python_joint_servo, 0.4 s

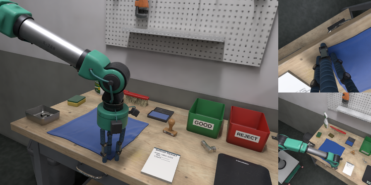R joints -21 70 11 34 4 67 96, 966 380 15, -5 5 -100, -97 -24 4, 34. Torso joints 239. Camera 1276 -103 468, -39 86 -34, 90 44 8
arm.servo_j([-0.367, 1.216, 0.198, 0.586, 0.067, 1.172, 1.672])
arm.gripper.move(0.034)
torso.move(0.239)

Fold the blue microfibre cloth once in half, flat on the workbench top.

arm.servo_j([-0.367, 1.215, 0.199, 0.588, 0.076, 1.175, 1.667])
arm.gripper.move(0.016)
